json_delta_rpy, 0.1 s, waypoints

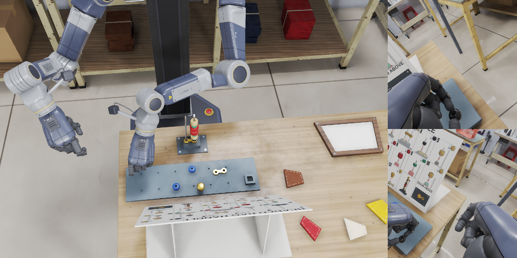R 529 -271 203, -9 33 -94, 97 26 0, 28, tips 16 17 107, 16 76 108, 6 44 74, -10 40 66, -22 39 59. L 529 -149 44, -3 -19 -98, -99 17 0, 6, tips 18 -32 107, 18 -60 108, 6 -44 65, -10 -41 59, -21 -40 53. Base. Camera 1102 -10 1101, -55 5 -83, 9 100 0

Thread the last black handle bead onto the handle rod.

{"right": {"position": {"x": -0.2, "y": 0.4, "z": -0.2}, "rotation": {"roll": -0.1, "pitch": 0.0, "yaw": 0.3}, "thumb": {"thumb_x": 0.2, "thumb_y": -0.1, "thumb_z": 0.1}, "index": {"index_x": -0.3, "index_y": 0.6, "index_z": -0.2}, "middle": {"middle_x": 0.0, "middle_y": 0.2, "middle_z": -0.4}, "ring": {"ring_x": 0.0, "ring_y": -0.1, "ring_z": 0.0}, "little": {"little_x": 0.0, "little_y": 0.0, "little_z": -0.1}}, "left": {"position": {"x": -17.2, "y": 31.7, "z": 40.0}, "rotation": {"roll": 0.2, "pitch": 0.5, "yaw": -0.6}, "grip": 0.00, "thumb": {"thumb_x": 0.2, "thumb_y": -2.1, "thumb_z": -2.0}, "index": {"index_x": 0.9, "index_y": 4.9, "index_z": -2.7}, "middle": {"middle_x": 0.0, "middle_y": 0.1, "middle_z": 0.0}, "ring": {"ring_x": -1.0, "ring_y": -0.9, "ring_z": -0.9}, "little": {"little_x": 0.1, "little_y": -0.5, "little_z": -0.6}}, "base": {"forward": -0.3, "left": 0.0, "turn_left": 0.0}}
